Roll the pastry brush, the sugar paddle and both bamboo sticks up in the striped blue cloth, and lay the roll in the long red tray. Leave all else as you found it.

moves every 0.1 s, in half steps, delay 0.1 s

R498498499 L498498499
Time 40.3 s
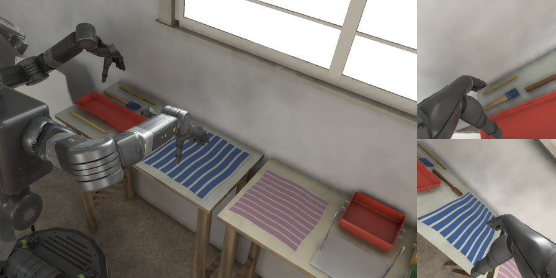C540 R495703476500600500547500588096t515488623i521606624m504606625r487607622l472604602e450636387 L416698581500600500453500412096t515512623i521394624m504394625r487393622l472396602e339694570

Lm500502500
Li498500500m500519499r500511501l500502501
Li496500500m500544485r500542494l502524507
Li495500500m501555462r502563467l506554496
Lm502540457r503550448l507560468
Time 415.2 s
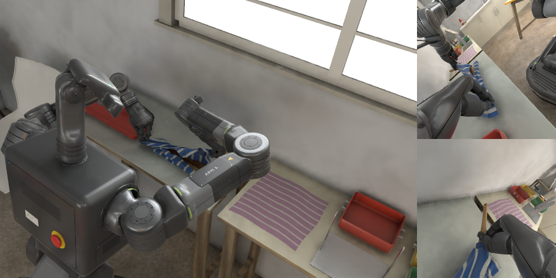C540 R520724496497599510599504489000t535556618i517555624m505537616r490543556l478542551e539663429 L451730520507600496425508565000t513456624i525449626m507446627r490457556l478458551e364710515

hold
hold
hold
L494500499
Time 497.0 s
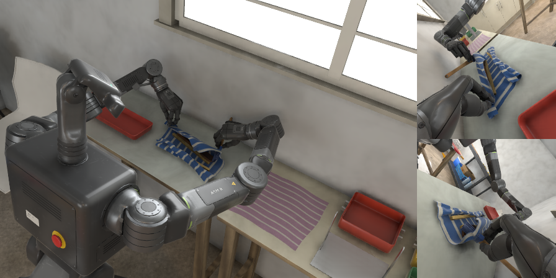C540 R526728515467588536407464503002t516537624i520555625m505553624r490543556l478541551e538690429 L475732551505600496425507565000t513455624i525449626m507446627r490457556l478458551e402698520

hold
Rt499534483i497482491m498481487 L496498498
hold
Ri497480490
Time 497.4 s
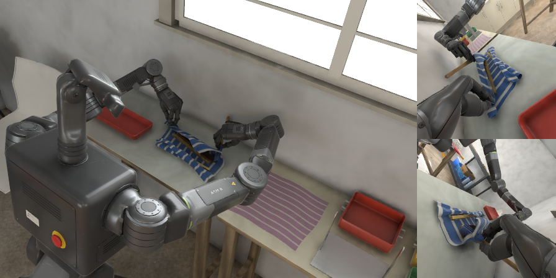C540 R526728515467587536407464503002t516536624i522555625m507553625r490543556l478541551e538690429 L476732551505600496425507565000t513455624i525449626m507446627r490457556l478458551e402698520

Ri500476488m499482488
Ri499478488
Ri497482491
hold
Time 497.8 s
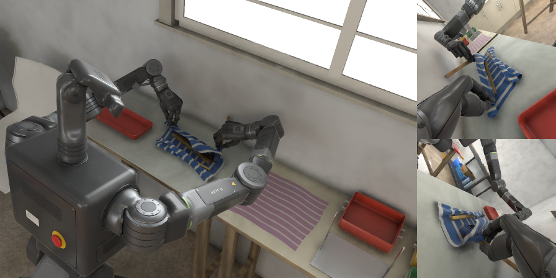C540 R526728515467588536407464503003t516536624i523554625m505553624r490543556l478541551e538690429 L475732551505600496425507565000t513455624i525449626m507445627r490457556l478458551e402698520

Ri498480490m500483490
Ri502476487
Rt500533483i500477488
Ri497481491
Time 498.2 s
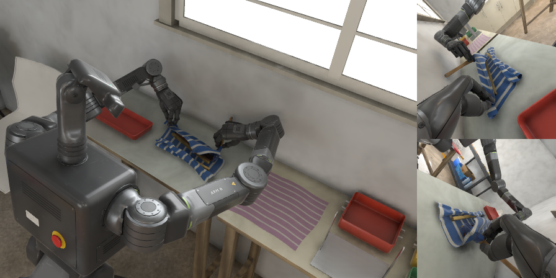C540 R526728514467588536407464503002t516537624i522555625m505553625r490543556l478541551e538690429 L475732551505600496425507565000t513455624i525449626m507445627r490457556l478458551e402698520

hold
Rt499534482i496483492m500482489
Ri495484493
hold
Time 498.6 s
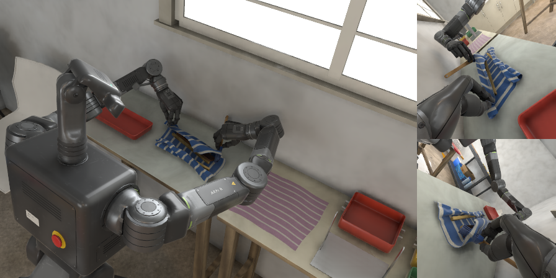C540 R526728515467588536407464503003t515536624i525554625m505553625r490543556l478541551e538690429 L476732551505600496425507565000t513455624i525449626m507445627r490457556l478458551e402698520

hold
Rt500534483i495482491m499481488
hold
Rt500533483i497478488
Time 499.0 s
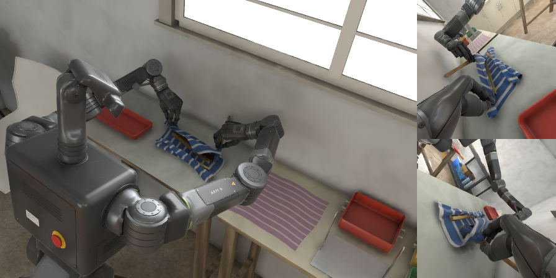C540 R526728515467588536407464503003t515537624i521556626m506553625r490543556l478541551e538690429 L475732551505600496425507565000t513455624i525449626m507446627r490457556l478458551e402698520

Rt499532484i501475487
Ri499476488
Rt498533483i497481491
Ri496483492
